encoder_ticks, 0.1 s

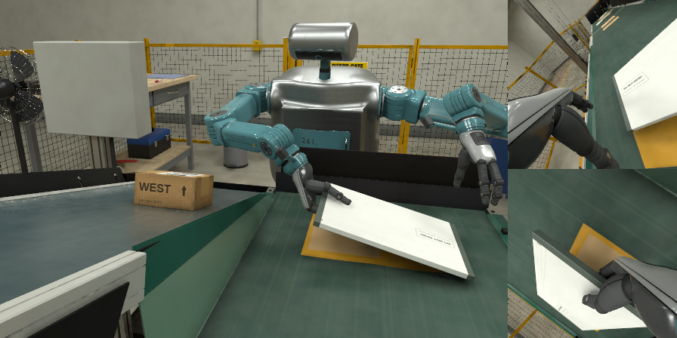R joints 97 11 -78 65 99 -52 146, 667 108 87, 20 97 -10, 2 -11 -99, 6, tips 15 40 124, 20 61 124, 4 62 124. L joints 86 71 -53 114 57 -89 58, 569 394 111, 4 1 -100, -92 -38 -4, 96, tips 15 12 123, 21 -102 125, 4 -106 126. Torso joints 146. Camera 1557 129 462, -92 -24 -32, -26 97 0
3150,2175,1159,2792,3175,1451,3710,6,15,40,124,20,61,124,4,62,124,3032,2854,1441,3346,2692,1039,2710,96,15,12,123,21,-102,125,4,-106,126,146

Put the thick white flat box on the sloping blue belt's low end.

3135,2302,1177,2965,3164,1469,3752,0,18,67,110,20,44,117,4,54,121,3065,2870,1473,3343,2701,1025,2674,95,15,12,123,21,-105,124,4,-107,126,146
